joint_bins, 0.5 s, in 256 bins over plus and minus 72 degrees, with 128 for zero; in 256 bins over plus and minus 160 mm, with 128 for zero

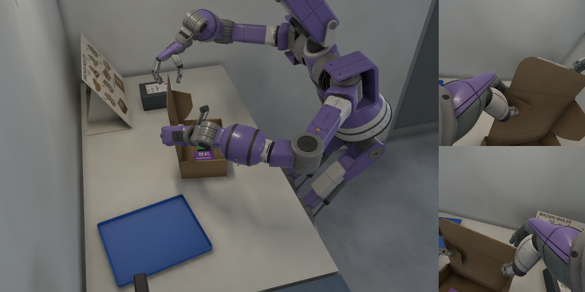R joints 114 34 -58 95 59 -89 68, 616 -89 293, 5 30 -95, 98 -17 0, 49, tips 15 15 124, 21 79 125, 4 79 125, -13 79 122. L joints 104 47 -75 84 109 -35 33, 636 81 192, -9 -81 -58, -99 11 0, 1, tips 15 -36 124, 21 -53 125, 5 -52 123, -12 -52 121. Torso joints 382. Base. Camera 758 1210 1063, -19 -74 -64, -97 25 0

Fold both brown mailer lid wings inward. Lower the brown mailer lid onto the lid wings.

141 95 115 98 120 121 128 132 128 128 128 128 128 128 128 128 128 128 128 128 128 128 128 128 128 128 128 0 128 128 128 128 128 128 128 128 128 128 128 128 128 128 128 128
